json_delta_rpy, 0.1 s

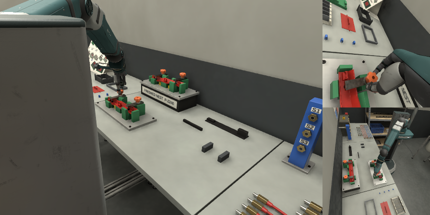R 650 -464 76, 0 0 -100, 78 -63 0, 14, tips 15 25 125, 15 66 126, 7 44 72. Base. Camera -302 -76 445, 75 -51 -42, -55 -84 3

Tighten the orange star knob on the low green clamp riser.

{"arm": {"grip": 0.24, "thumb": {"thumb_x": -2.2, "thumb_y": -0.6, "thumb_z": 0.0}}}
